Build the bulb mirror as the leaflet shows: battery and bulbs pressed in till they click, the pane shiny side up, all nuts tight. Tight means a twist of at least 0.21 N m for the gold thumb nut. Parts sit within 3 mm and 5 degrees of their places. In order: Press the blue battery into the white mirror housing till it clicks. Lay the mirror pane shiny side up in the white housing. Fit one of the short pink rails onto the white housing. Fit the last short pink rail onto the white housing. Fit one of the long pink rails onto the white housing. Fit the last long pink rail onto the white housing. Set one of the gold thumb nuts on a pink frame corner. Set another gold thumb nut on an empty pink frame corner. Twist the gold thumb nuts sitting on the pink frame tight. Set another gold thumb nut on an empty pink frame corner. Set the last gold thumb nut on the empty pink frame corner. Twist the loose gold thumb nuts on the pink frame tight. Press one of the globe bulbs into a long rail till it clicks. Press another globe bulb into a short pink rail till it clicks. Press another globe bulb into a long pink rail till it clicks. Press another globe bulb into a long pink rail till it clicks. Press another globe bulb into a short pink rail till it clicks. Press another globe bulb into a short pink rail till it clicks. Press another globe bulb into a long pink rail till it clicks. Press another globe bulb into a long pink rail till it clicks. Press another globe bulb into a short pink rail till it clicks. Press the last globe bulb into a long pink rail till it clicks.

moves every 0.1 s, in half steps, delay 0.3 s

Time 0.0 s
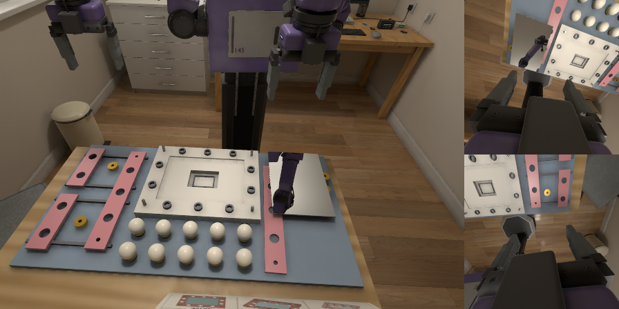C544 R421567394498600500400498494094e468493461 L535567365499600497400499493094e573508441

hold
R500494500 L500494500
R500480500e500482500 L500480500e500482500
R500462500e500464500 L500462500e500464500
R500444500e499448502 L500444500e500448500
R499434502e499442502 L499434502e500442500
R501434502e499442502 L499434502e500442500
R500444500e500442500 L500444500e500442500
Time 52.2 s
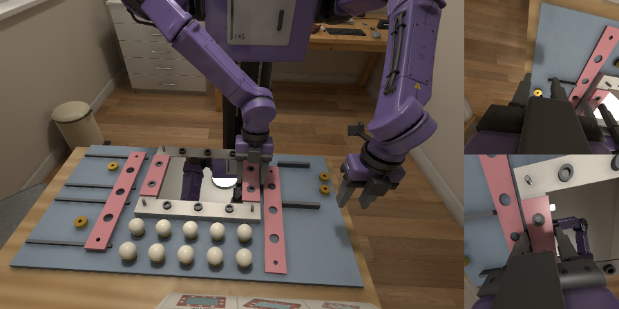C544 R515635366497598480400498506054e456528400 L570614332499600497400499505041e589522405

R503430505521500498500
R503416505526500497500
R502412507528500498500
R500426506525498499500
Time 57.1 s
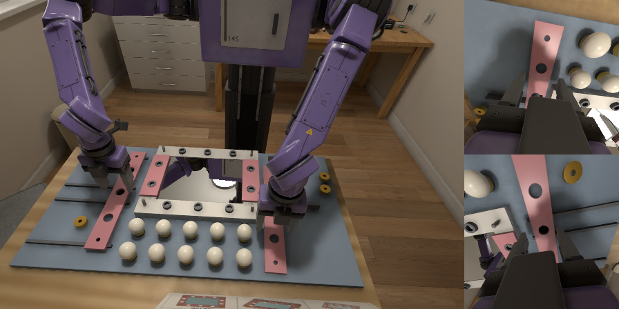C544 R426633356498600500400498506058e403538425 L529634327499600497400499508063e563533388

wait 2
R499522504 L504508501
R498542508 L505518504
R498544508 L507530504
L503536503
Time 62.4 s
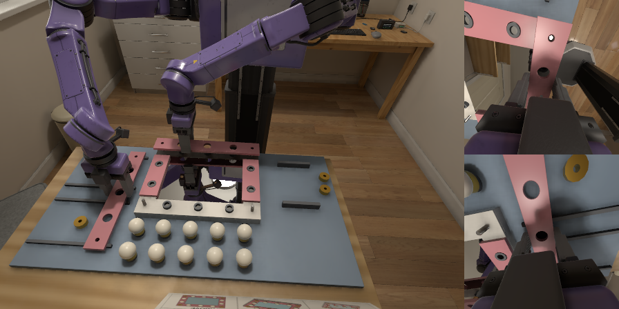C544 R425639357498600500400498506047e404540424 L468628392496600501504500600048e545535396

L500514500
L500514500
L500514500e501518496
L502514501e506522494
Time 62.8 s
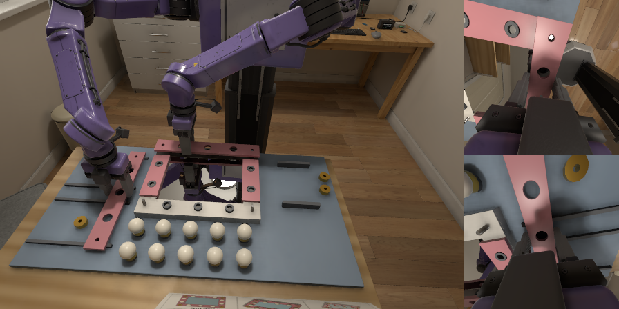C544 R425639357498600500400498506047e404540424 L468630392496600501504499600048e544536395

L502514501e509524492
L502514501e506524494
L502514501
L500512500
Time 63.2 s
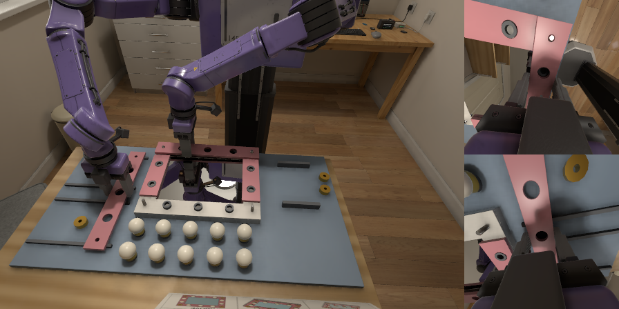C544 R425639357498600500400498506047e404540424 L468633392496600501504499600048e544539395

hold
R500500500500500500500 L500498500500500500500
L502498501
hold
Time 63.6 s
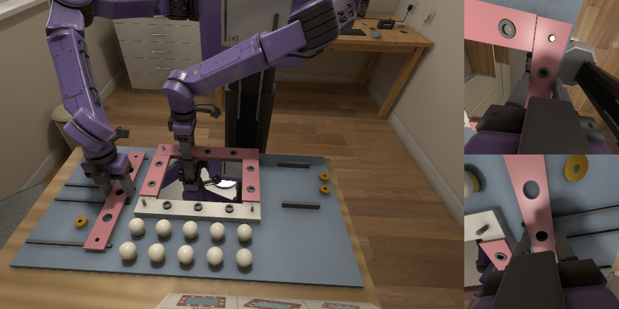C544 R425639357498600500400498506047e404540424 L468634392497600501504499600048e544542395

hold
hold
R502500501
L502500501499500502514
L502500499499500502507
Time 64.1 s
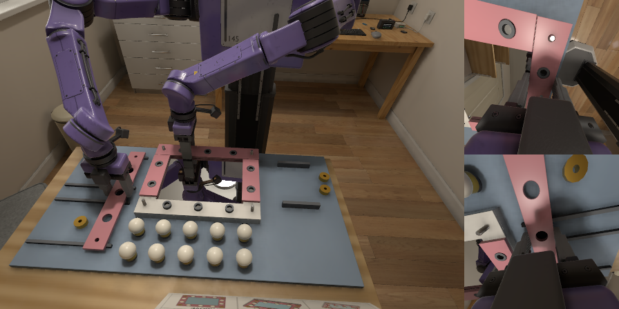C544 R425639357498600500400498506047e404540424 L468634392497600501504499600048e544541395

hold
hold
R500498500 L500498500
R500486500 L500486500
R500466500 L502466501
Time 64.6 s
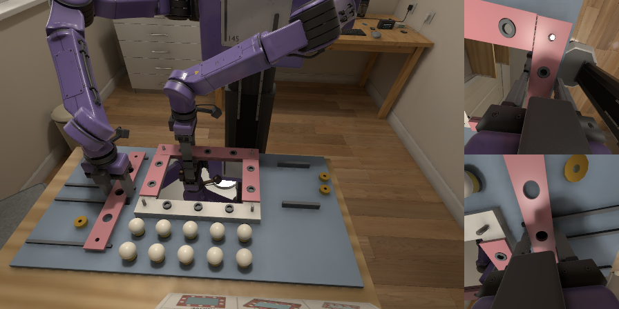C544 R425639357498600500400498506047e404540424 L469634392496600501504500600055e545541394

R504444499500504500500 L528456490500488500500
R513430500500510500500 L567458479500472500500e559450478
R531436495500524500500 L603468464500456500500e586442472
R549454490500536500500 L626476457502448501500e602440473
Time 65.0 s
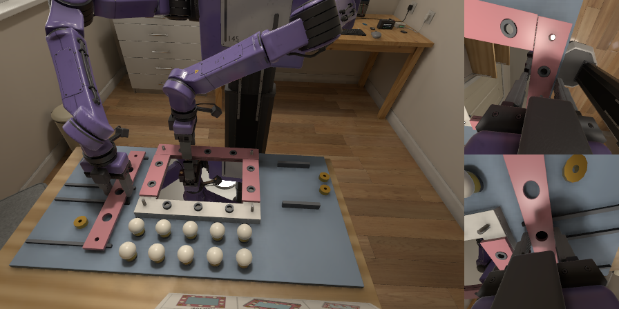C544 R425637357498600500400498506047e403538425 L469631392496600501504500600055e546538394

R566474482502550501500 L634482453502442501500e607444478
R575488479500558500500 L636486452502442499500e607448487
R580494476500562500500 L635490454501440498500e607454493
R582498477498562499500 L637490456501440498500e604456500
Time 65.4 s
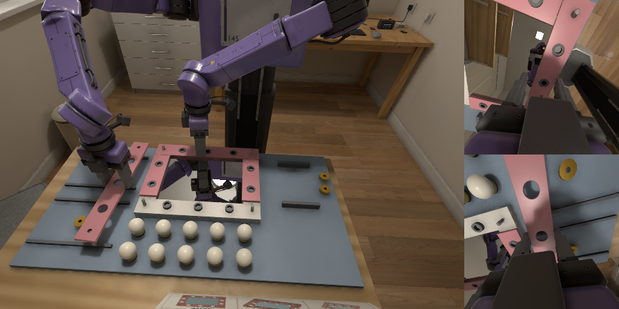C544 R430628356498600500402498519047e405533424 L484626387495600499482500598055e561529390

R582498479500562500500 L637488456501440498500e605460507
R581498481500564500500 L635486455502440499500e605462513
R581498481500564500500 L635486454502440499500e605466519
R579496480498564499500 L637486456502442499500e603470525
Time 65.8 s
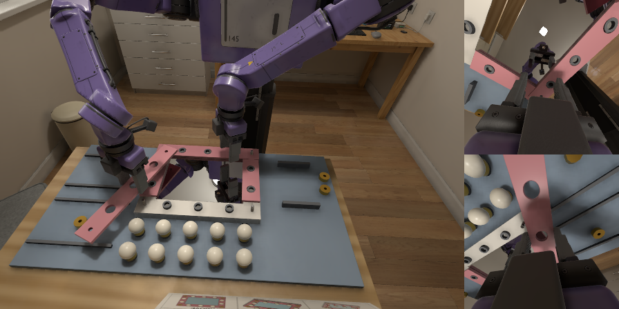C544 R443627353498600501414498551047e414530417 L506624379496600498451499587055e578521389

R580496478498564499500 L638486459501442498500e601474531
R580496478498564499500 L638484459501442498500e600478537
R582496479498564499500 L637484456501440498500e597484540
R582498479500564500500 L637482454501440498500e593486545
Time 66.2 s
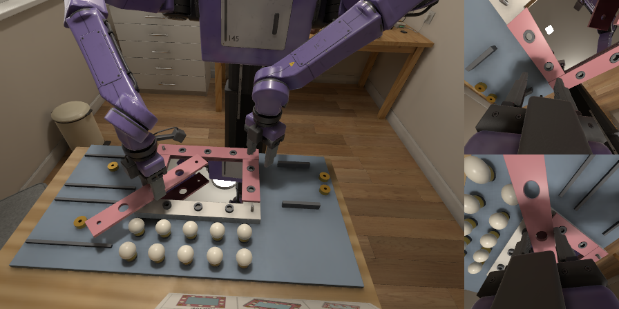C544 R457627350498600502438497578047e424527411 L528622372496600498426499567055e595516393

R579498480500564500500 L635484454501440498500e587492545
R579500482501564498500 L635488455501440498500e578496545
R567508485498556499500 L612500461501444498500e558500535
R551518490498548499500 L584512471501452498500
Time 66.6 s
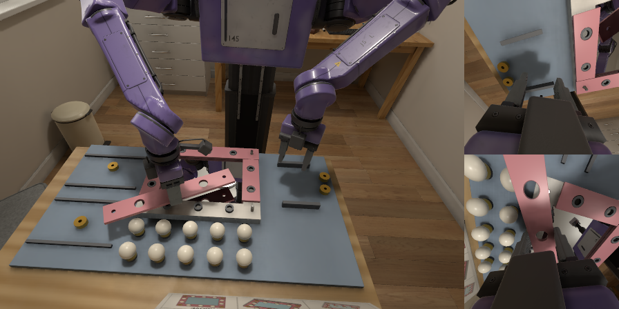C544 R471626346499600502469498595047e435526406 L550619365497600497408499539055e611514400

R531520495498532499500 L547518483501466498500
R515514498 L521514492501480498500
hold
R500500500500502500500
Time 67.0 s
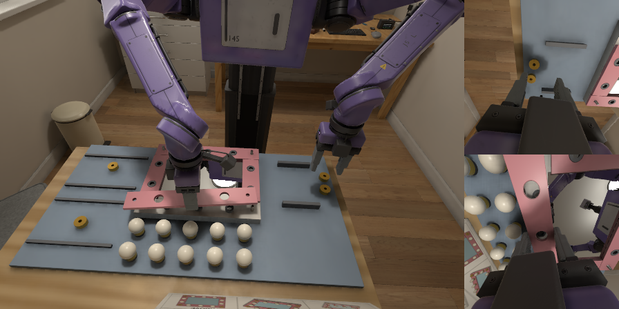C544 R482628344499600502500498600047e444527403 L568619360498600497401499511055e618514405

hold
hold
hold
R501500498500502500500
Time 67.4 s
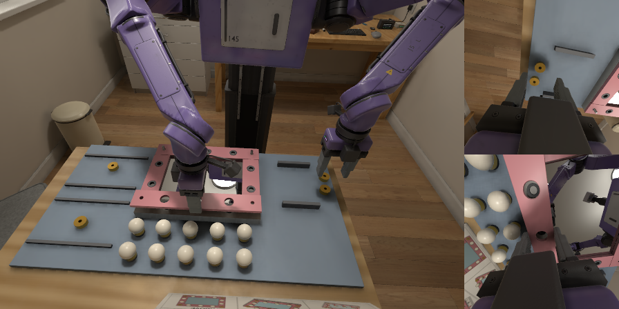C544 R483629343500600502505498600047e445528403 L569620359499600497400499505055e618514405

hold
R502504499
R502508501
R502510501
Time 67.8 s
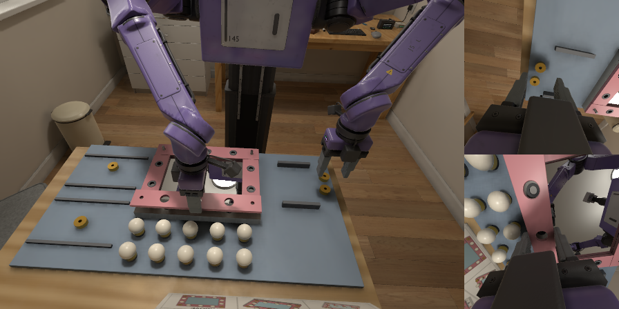C544 R483629343500600502506498600047e445528403 L569620359499600497400499505055e618514405

R500512500
R500512500
R500512500
R500512500
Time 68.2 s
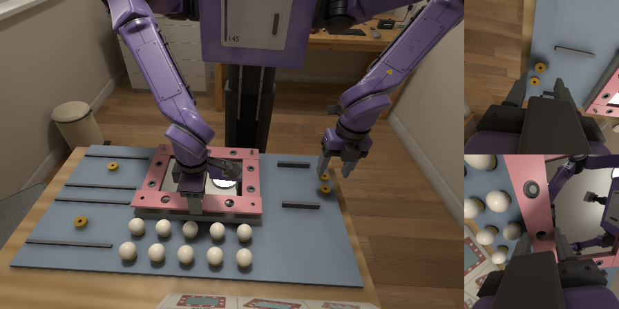C544 R483630343500600502506498600047e446529402 L569620359499600497400499505055e618514405

R500512500e497512497
R500512500
R502512501
R500512500
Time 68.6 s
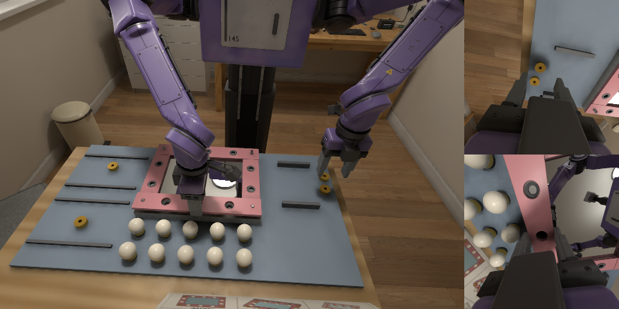C544 R483633343500600502506498600047e446530402 L569620359499600497400499505055e618514405

R500512500
hold
hold
hold
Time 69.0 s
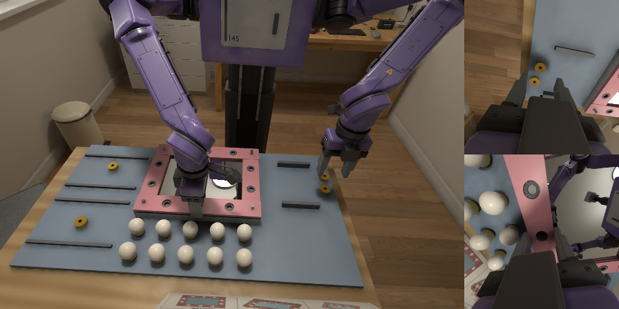C544 R483635343500600502506498600047e446532402 L569620359499600497400499505055e618514404

R500500500500500500514
R500500500500500500507
hold
hold
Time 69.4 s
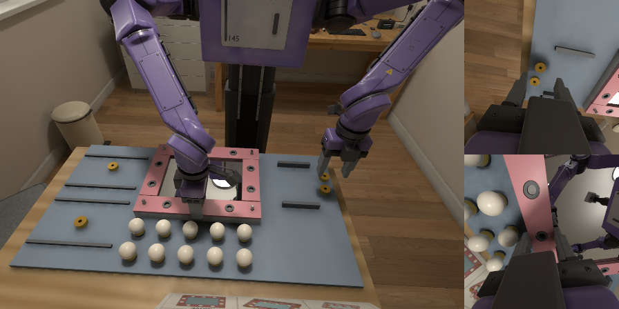C544 R483635343500600502506498600048e446532401 L569620359499600497400499505055e618514404

hold
hold
R500494500 L500500500500500500490
R499472502 L500504500
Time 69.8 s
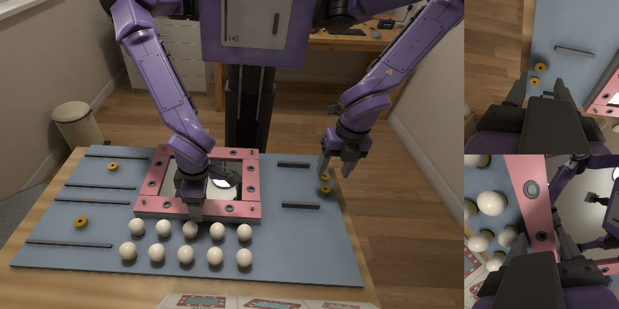C544 R483635343500600502506498600054e446532401 L569620359499600497400499505055e618514404

R496448501500498500490 L502512501
R482430499500488500500 L502520501
R459432498500474500500e456468520 L504524501
R420454494500452500500e430488523 L502528499
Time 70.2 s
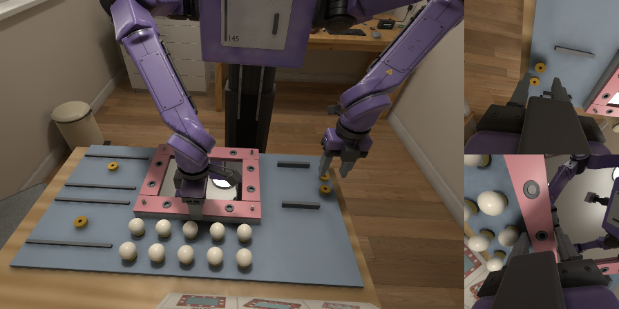C544 R483634343500600502506498600044e446530402 L569621359499600497400499505045e618514404

R386480490500432500500e413512524 L500528500
R362500485502418501500e409530524 L498528499
R353510482502414501500e412540528 L498528499
R351512482502412501500e421546526 L500526500
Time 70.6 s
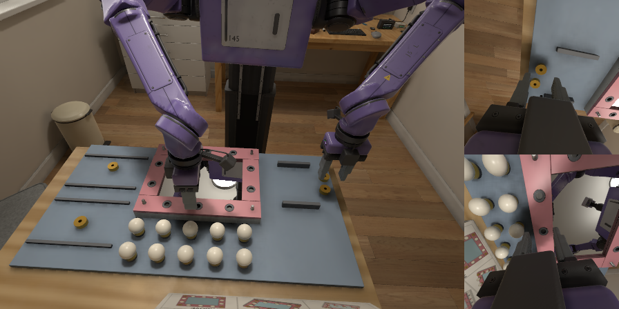C544 R476624343499600501490499600044e437526405 L570625359499600497400499505045e617516403

R353512482500410500500e430548525 L502524499
R353512482500410500500e440548526 L502522501
R353512482500410500500e451548523 L502518501
R353510482499410502500e462550516 L501516502
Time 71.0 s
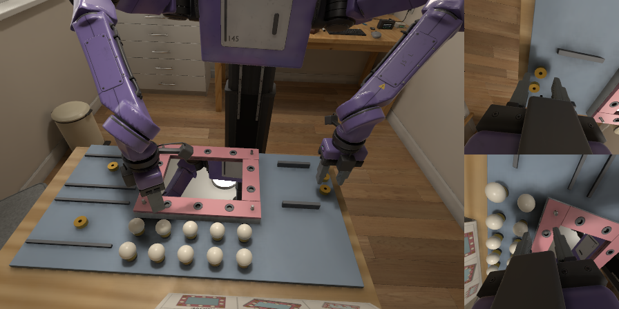C544 R452625340499600502446498584044e423533409 L570629359499600497400499505045e616518401

R357512482499412502500e474552511 L500512500
R369520483499418502500
R389530487499428502500
R421538491499446502500 L500500500
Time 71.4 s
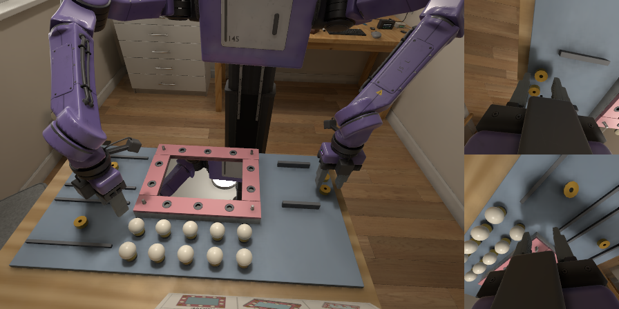C544 R427627337499600501412498547044e416541413 L570632359499600497400499505045e615520400

R454538494499464502500
R480526498
hold
hold
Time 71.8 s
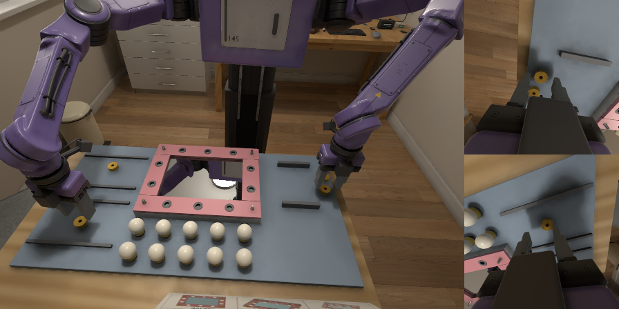C544 R409631334498600500401498511044e417549412 L570633359499600497400499505045e615520400

hold
R502514499 L500512500
R504528499 L501526502
R506542502 L501538502
